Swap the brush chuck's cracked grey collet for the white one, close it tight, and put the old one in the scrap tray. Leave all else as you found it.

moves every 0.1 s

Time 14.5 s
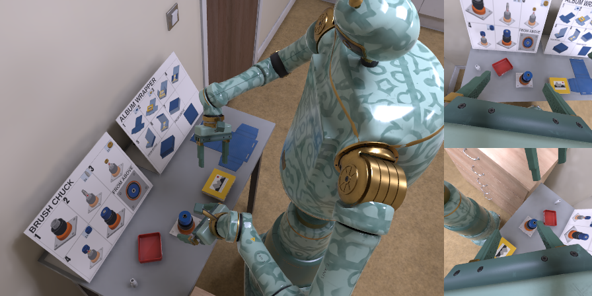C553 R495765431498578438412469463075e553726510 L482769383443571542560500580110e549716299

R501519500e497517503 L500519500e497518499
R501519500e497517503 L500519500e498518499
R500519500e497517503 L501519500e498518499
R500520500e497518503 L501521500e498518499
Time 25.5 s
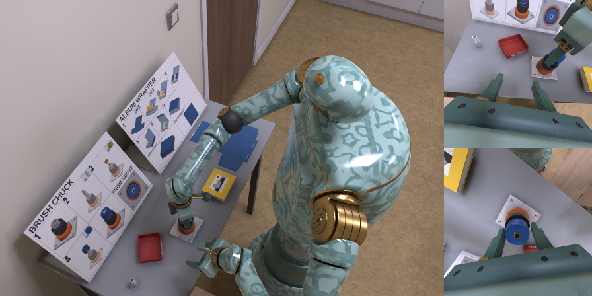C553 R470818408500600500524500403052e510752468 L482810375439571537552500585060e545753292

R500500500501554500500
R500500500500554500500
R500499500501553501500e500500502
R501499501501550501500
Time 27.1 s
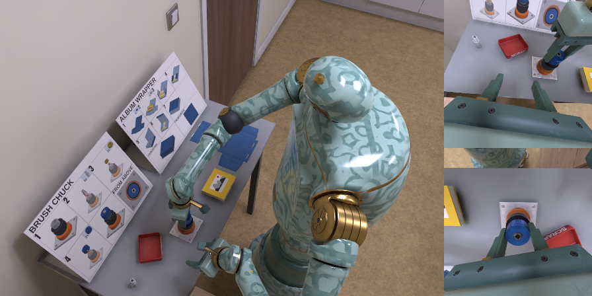C553 R470818409500600500489500401043e510753468 L482810375439571537552500585060e545753292

R500498499499444499500
R500498499499444499500
R500498499499444499500e497495501
R500498499498444499500
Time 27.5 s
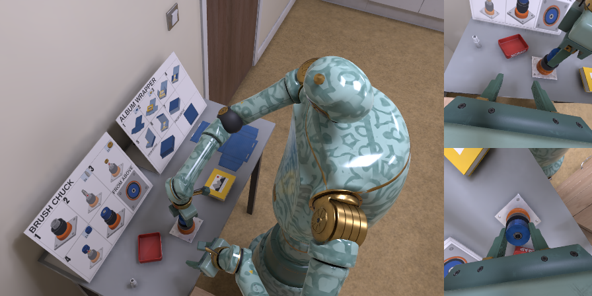C553 R470818409500600501567501425043e510751468 L482810375439571537552500585060e545753292

R500498499498444499500
R500498499498445499500
R500498499498445499500
R500498499498445499500
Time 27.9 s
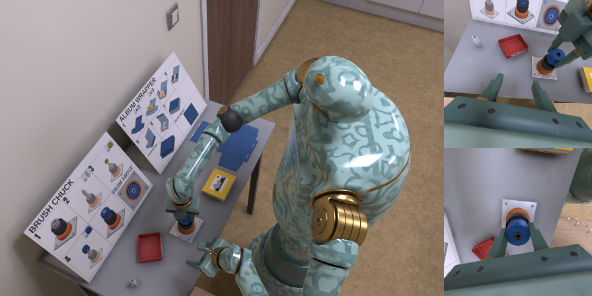C553 R470818409499600501600501499043e509751469 L482810375439571537552500585060e545753292

R500498499499445499500
R500498499499445499500
R500498499499445498500
R500498499499445498500
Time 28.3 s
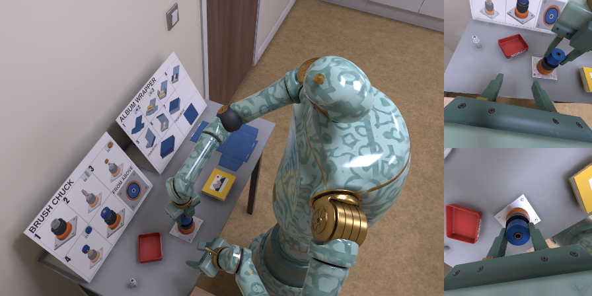C553 R470818409499600500568501573043e509751469 L482810375439571537552500585060e545753292

R500498499499444499500e497495500
R500497499499445499500
R500497499499445499500
R499497499499445500500
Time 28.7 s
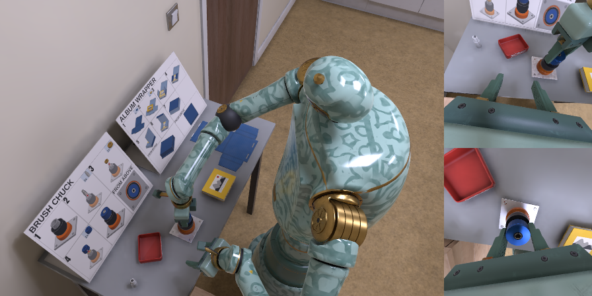C553 R470817409500600500491500600043e509750469 L481810375439571537552500585060e545753292

R499497499499445500500
R499497499499445500500
R499497499499445499500
R499497499499448499500
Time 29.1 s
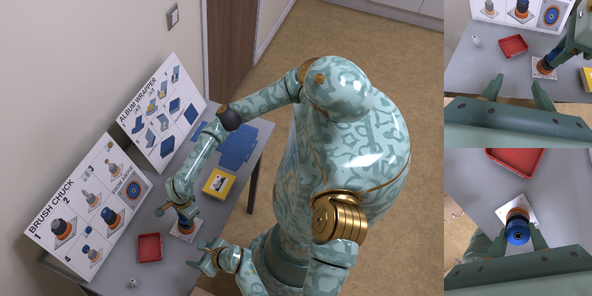C553 R470817409500600501421499561043e508749469 L482810375439571537552500585060e545753292

R499497499498468499500
R500497499499489499500
hold
R500497499499500500500
hold
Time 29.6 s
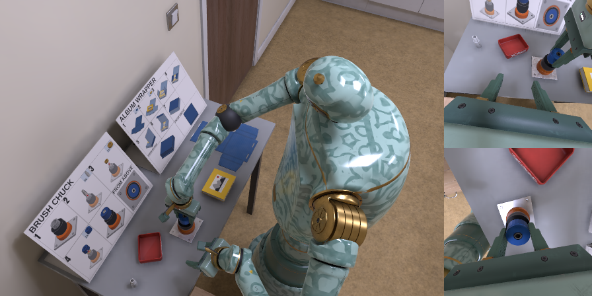C553 R470817409500600501410499544043e508750469 L481810374439571537552500585060e545753292

hold
R501499500500500500500
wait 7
R501499500500501500510
R500498500499506500509
R500498499499514500500
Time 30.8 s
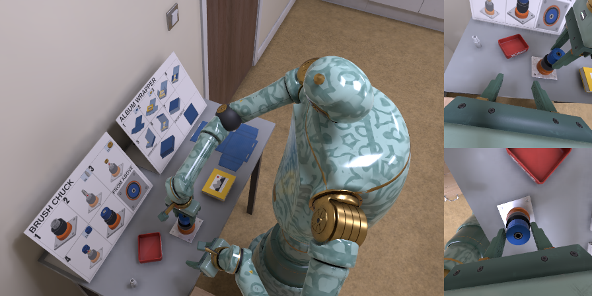C553 R470817408500600500415500553052e508750469 L482810375439571537552500585060e545753292

R500499500500530500500
R500499500501546500500
R500500500501553500500
R501500500501554500500
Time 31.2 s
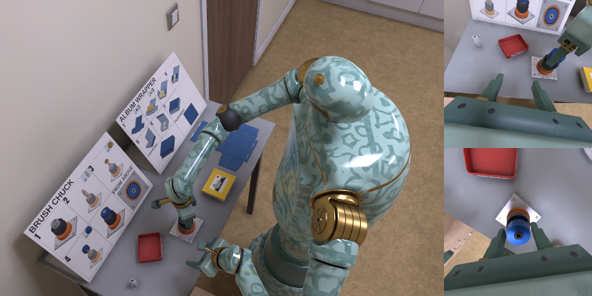C553 R470817408500600500464500593052e509750469 L482810374439571537552500585060e545753292

R501500501501554501500
R500500501501554501500
R500500500501554500500
R501500500501554500500
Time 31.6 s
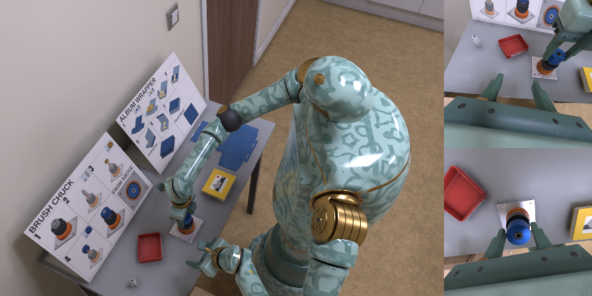C553 R470817408500600500544500590052e509750469 L482810375439571537552500585060e545753292

R501500500501554501500
R500500500501554501500
R500499500501553500500
R500499500501553500500
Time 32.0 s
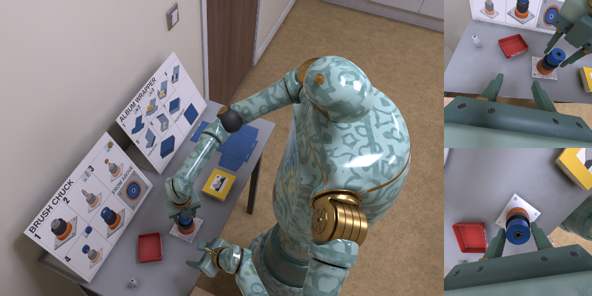C553 R470817408500600500595500530052e509751469 L482810375439571537552500585060e545753292

R500500500501554501500
R500500500500554501500
R501500500500554500500
R501500501501554500500
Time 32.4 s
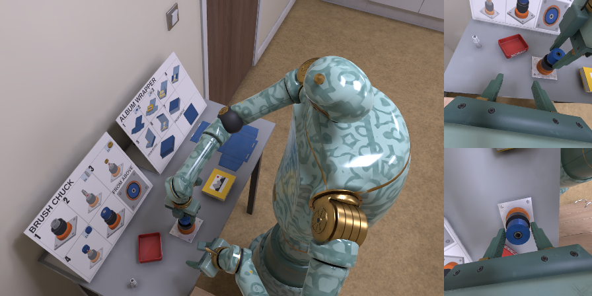C553 R470817408500600500587500451052e510752469 L482810375439571537552500585060e545753292

R501500500501554500500
R500500500501554500500
R500500500501554500500
R500500500501554501500
